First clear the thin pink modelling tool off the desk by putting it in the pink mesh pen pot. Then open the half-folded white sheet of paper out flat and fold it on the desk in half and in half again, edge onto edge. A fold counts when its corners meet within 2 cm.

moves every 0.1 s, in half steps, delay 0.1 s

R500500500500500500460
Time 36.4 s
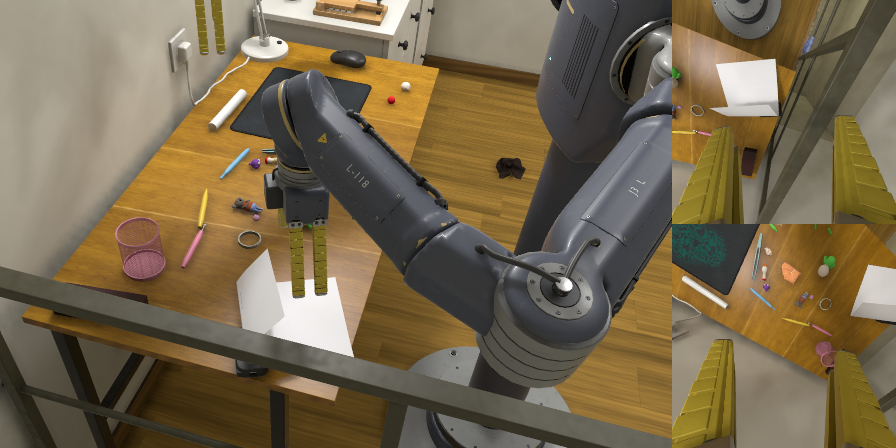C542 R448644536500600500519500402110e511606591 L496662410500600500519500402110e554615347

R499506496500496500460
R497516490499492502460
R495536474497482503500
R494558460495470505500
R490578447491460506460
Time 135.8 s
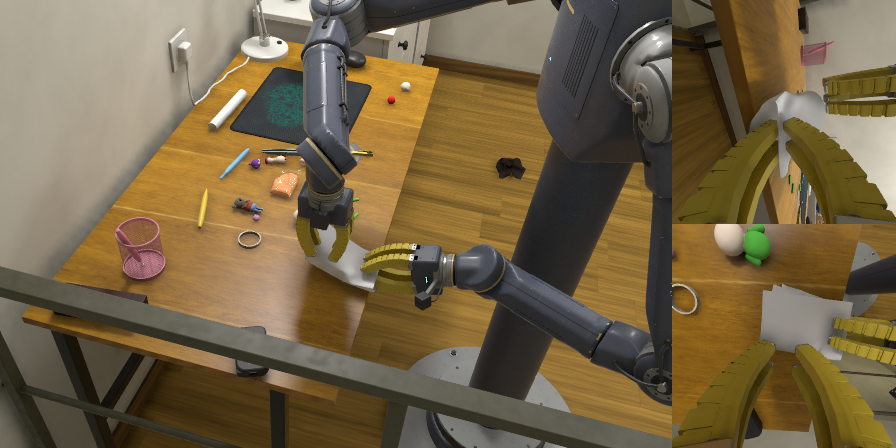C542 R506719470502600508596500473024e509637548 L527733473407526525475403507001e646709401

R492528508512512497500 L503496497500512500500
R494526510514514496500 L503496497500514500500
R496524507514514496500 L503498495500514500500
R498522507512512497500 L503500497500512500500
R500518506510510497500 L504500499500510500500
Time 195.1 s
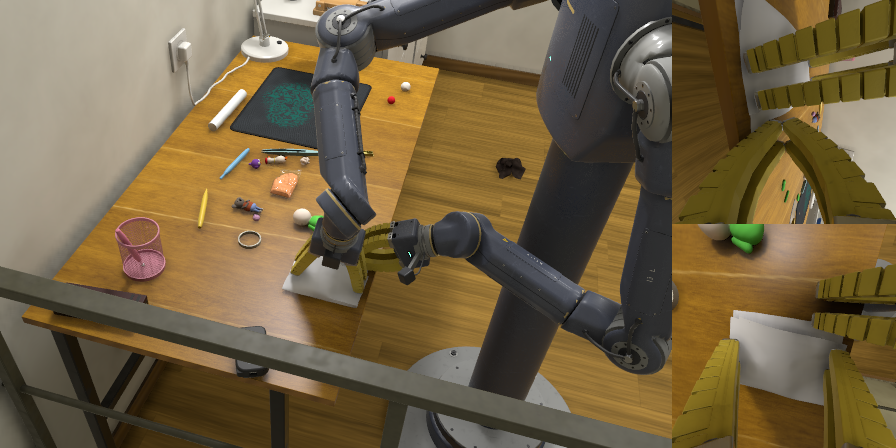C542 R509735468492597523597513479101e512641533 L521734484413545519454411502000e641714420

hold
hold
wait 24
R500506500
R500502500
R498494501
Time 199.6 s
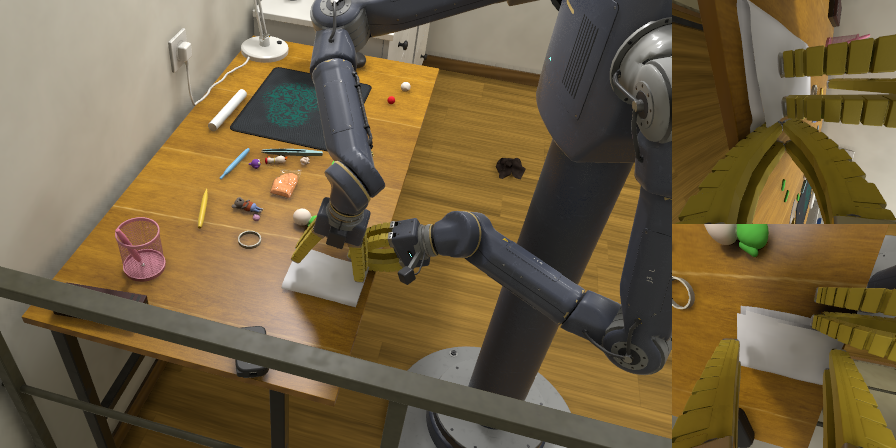C542 R508728469486599510596516478101e509637543 L521734484413546519454411502000e641714420

R501496502
hold
hold
R499498502499500498500 L500500500
R499494502501500496500 L500496500
R499488504504500493500 L500492500
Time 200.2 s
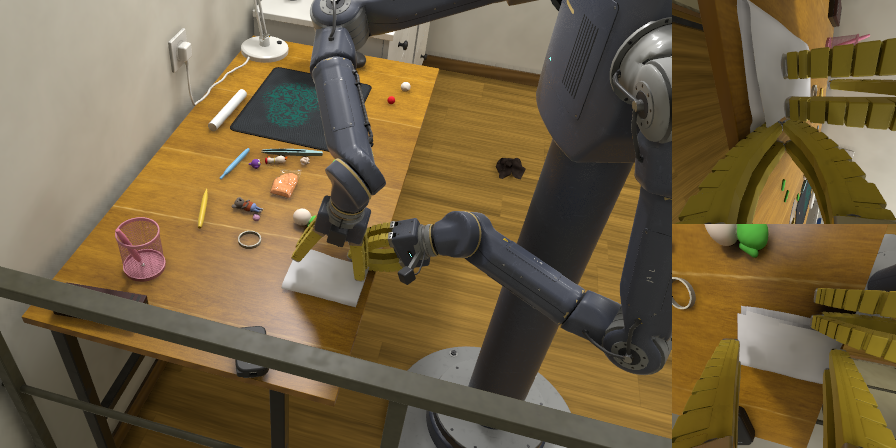C542 R509727470487599509596515478101e509637545 L521734484413546519454411502000e641714420

R502482506506500490500 L501488502
R502480508507500486500 L509484504
R500478508508502483500 L520482505501500502500
R500478508509502485500 L538486503499500511500
R502480506507500488500 L550490503499502519500
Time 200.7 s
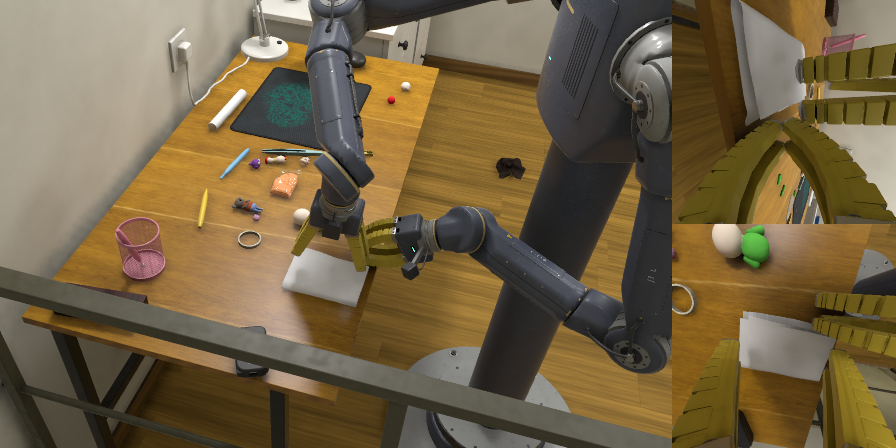C542 R509722471498599514597506478101e508632543 L524730484413544520455411502000e645713420

R502486506504500491500 L560492501499502527500
R501492502502500493500 L560494499498502533500e604470525
R501496502 L551496499497502530500e597468541
L539498500497504521500e573474541
L520500499
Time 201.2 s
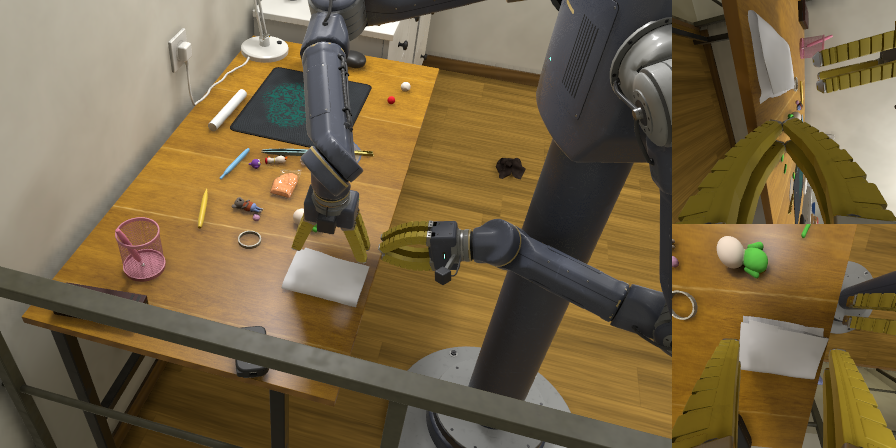C542 R509719472504599517598500478101e508630543 L537729484405525521475403504000e664707423

hold
hold
hold
R497506490502502499500
R494514479502504499500
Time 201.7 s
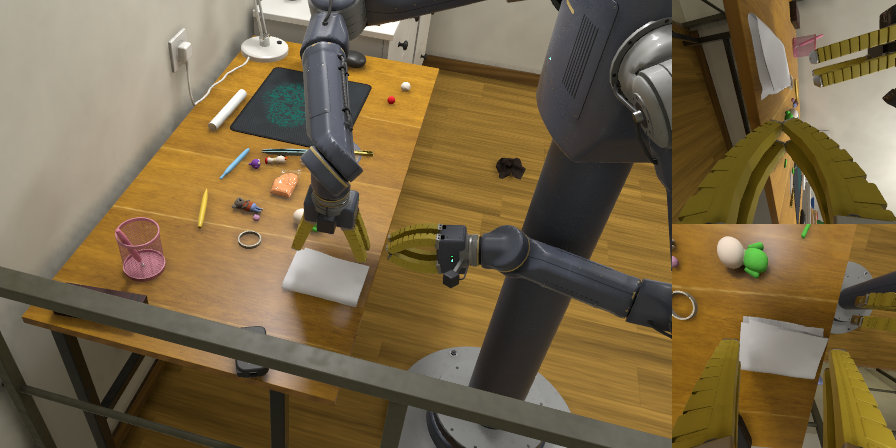C542 R509719472504598517598500478101e508631542 L540729484405521522480402505000e669706426

R493524465502506499500 L500500500
R489530459504506499500
R489536457504506499500
R490536463502506501500
R495536481
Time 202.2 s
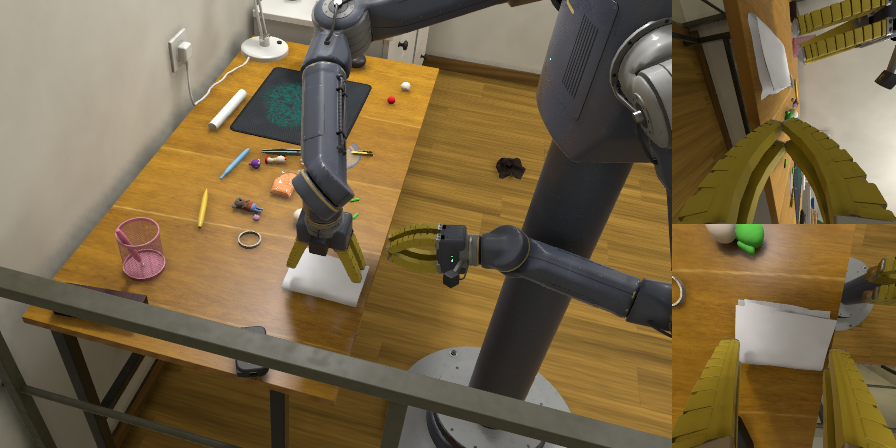C542 R506725464506598520596499473101e510635532 L540729484405521521479402504000e669706426

R498534494
R501530502
R501526504
R501520504500500500500
R501520504
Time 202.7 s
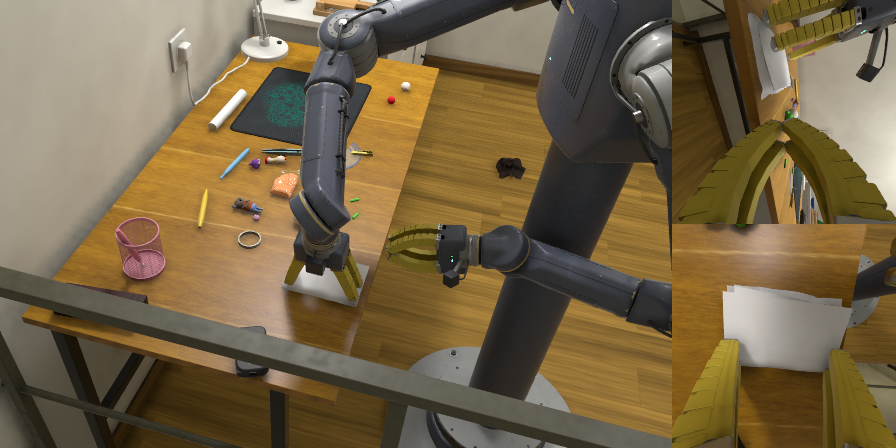C542 R506734462506598520596500472101e513641528 L540729484405521521479402504000e669706426

R501518502
R501516502
R501512502
R501512502
hold
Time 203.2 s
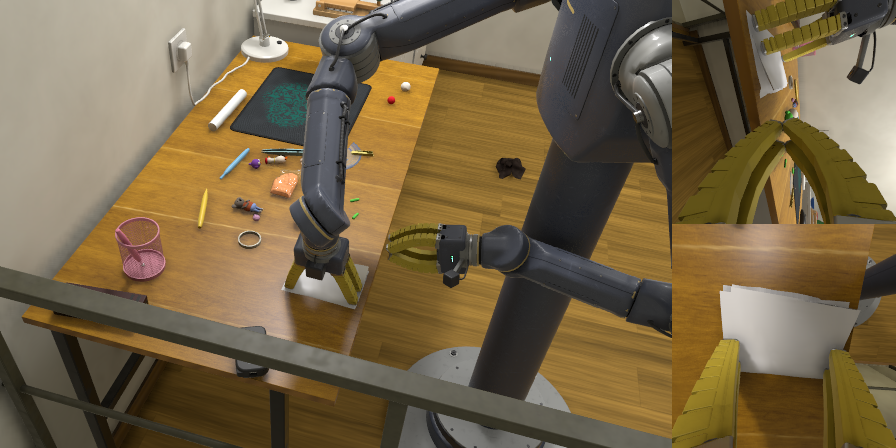C542 R506737462506598520596500472101e514644528 L540729484405521521480402505000e669706426

hold
R501506502502500499504
R501496502
R501480502
R501464502
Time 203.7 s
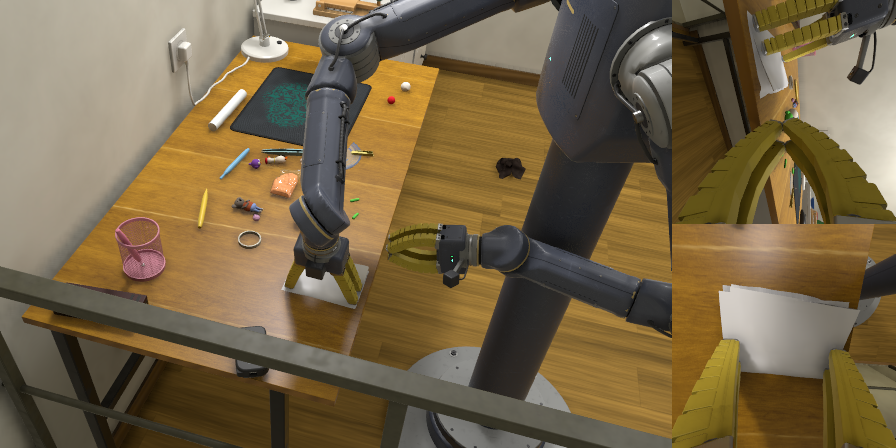C542 R506736462506598520596500472101e514643529 L540729484405521521479402504000e669706426

R502454506
R505450513500500500500
R507448525
R508450531
R507462525
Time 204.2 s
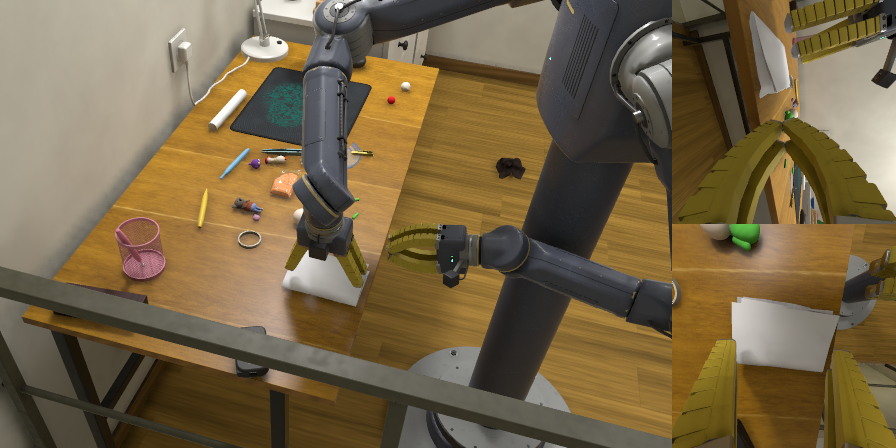C542 R507725465505598520596500472106e510635533 L540729484405521522479402505000e669706426

R505474517
R502488508
hold
hold
hold
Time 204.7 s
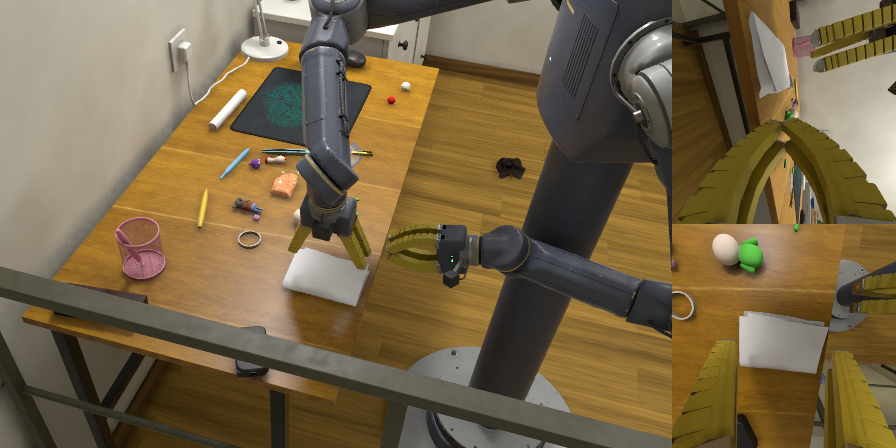C542 R508719469506598520596500472106e508630538 L540729484405521521480402505000e669706426

R500492500 L503496497500500500540
R500480500 L506492492500500500540
R500462500 L514484484500500500540
R500446500 L521476476500500500540
R500434500 L525470471500500500540
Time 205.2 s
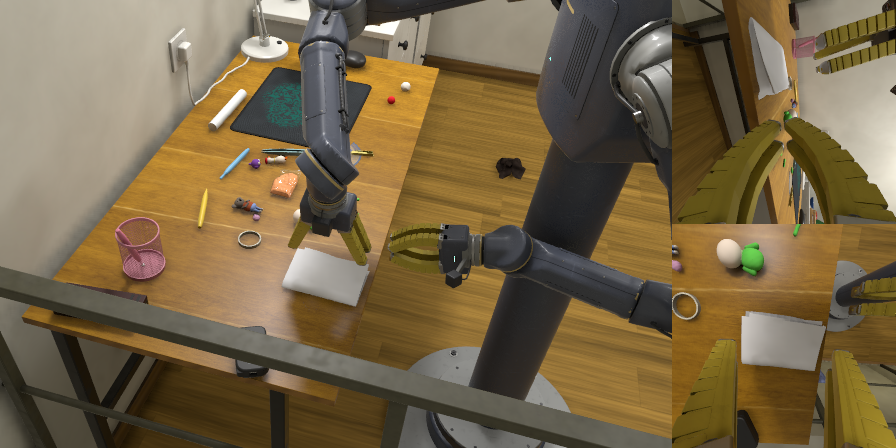C542 R508714469506598520596500472106e507624538 L542727482405521521479402504017e671704422

R500430500 L527468468500500500540
R500432500 L525470469500500500540
R500438500 L522472472501500502540
R500454500 L516480481501500502540
R500472500 L512488489500500500528
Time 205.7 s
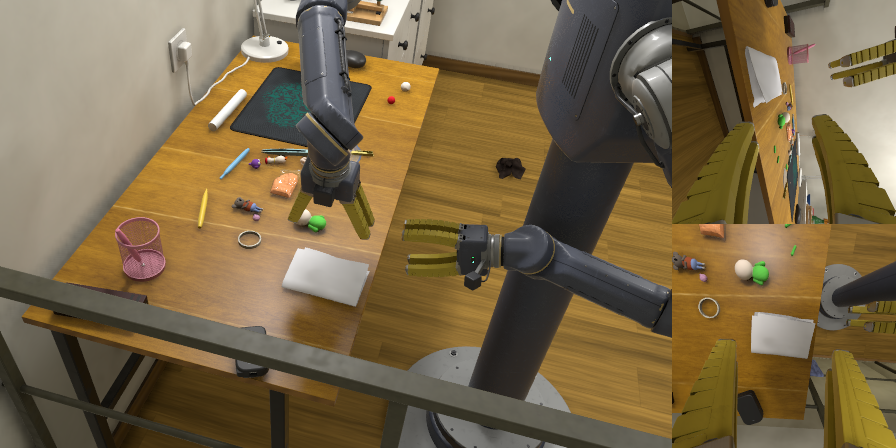C542 R508698469505598520596500472106e505612539 L547719475405521522479402504077e675700414

R500488500
L501498498
hold
hold
hold
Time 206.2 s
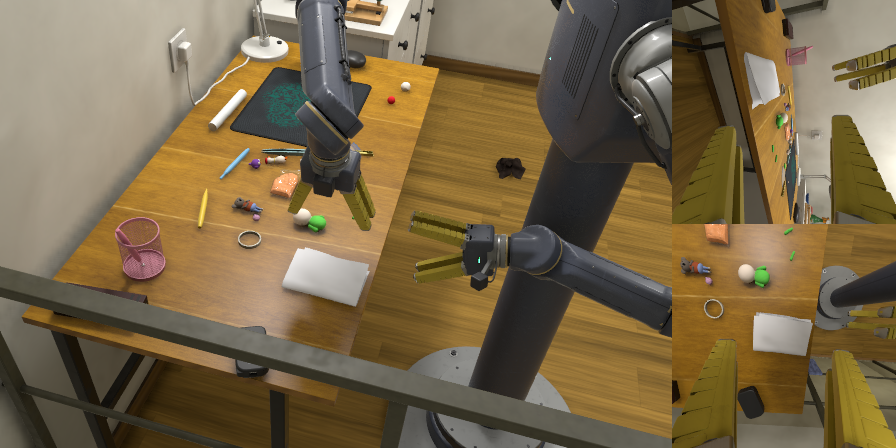C542 R508694469506598520596500472106e505609539 L549718473405521522479402504106e677699412

hold
hold
hold
hold
hold
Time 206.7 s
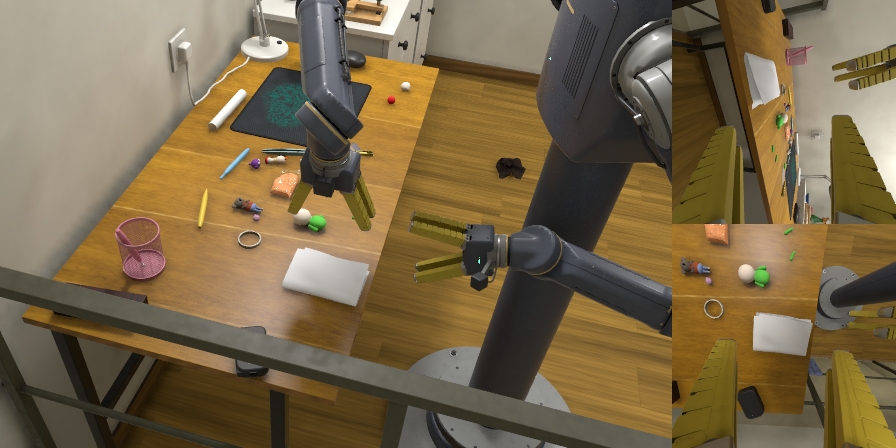C542 R508694469506598520596500472106e505609539 L549718473405521522479402504106e677699412

done
